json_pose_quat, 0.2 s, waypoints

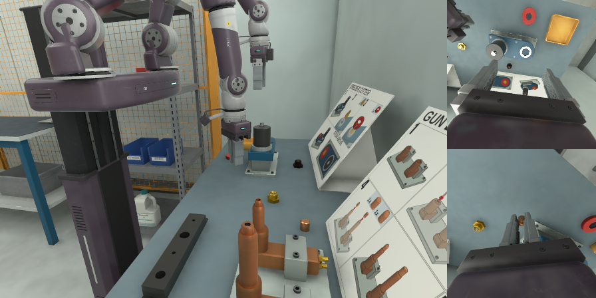R 365 3 79, 0 0 -100, -64 77 0, 15. L 411 211 282, 1 0 -100, 0 100 0, 94. Base. Camera 516 -682 350, -25 91 -32, 97 25 -5
{"right": {"position": [0.365, 0.003, 0.079], "rotation": [0.001, -0.341, 0.940, -0.001], "gripper": 0.015}, "left": {"position": [0.411, 0.211, 0.282], "rotation": [0.004, 0.000, 1.000, -0.002], "gripper": 0.094}, "base": [0.000, 0.000, 0.000]}

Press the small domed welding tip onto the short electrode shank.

{"right": {"position": [0.376, -0.032, 0.160], "rotation": [-0.003, -0.335, 0.942, 0.000], "gripper": 0.000}, "left": {"rotation": [-0.001, 0.000, 1.000, 0.001]}}
